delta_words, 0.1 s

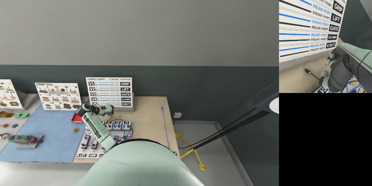R -282 768 431, -4 100 8, 82 -2 58, 9, tips 22 36 129, 23 77 131, 8 53 90, -13 49 80. Base. Head 0 49. Camera 903, 0 75 66, 100 0 0

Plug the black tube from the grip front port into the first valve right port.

R right 2 down 34 away 8 tipnear 2 cw 4 open 1t500500500i500500500m500500500r500500500 B500500500
